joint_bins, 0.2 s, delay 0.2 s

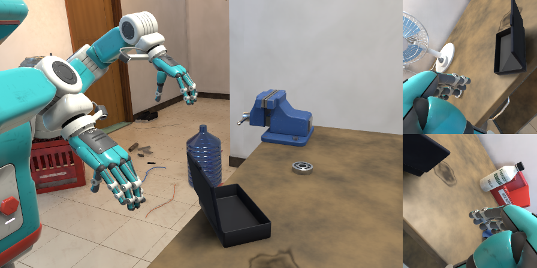R joints 113 9 -84 115 -106 100 -76, 297 51 130, 0 0 -100, 100 0 0, 63, tips 10 -8 81, 14 69 82, 3 70 83, -8 70 80, -19 69 68. L joints 74 120 -37 122 111 -76 12, 225 321 192, 0 0 -100, -100 0 0, 63, tips 10 8 81, 14 -69 82, 3 -70 83, -8 -70 80, -19 -69 68. Torso joints 320. Camera 584 -243 347, -44 84 -33, 89 45 -4

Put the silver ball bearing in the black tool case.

129 127 128 129 128 129 130 255 128 128 128 128 128 128 128 128 128 128 128 128 128 128 128 132 130 125 130 129 129 127 255 128 128 128 128 128 128 128 128 128 128 128 128 128 128 128 115
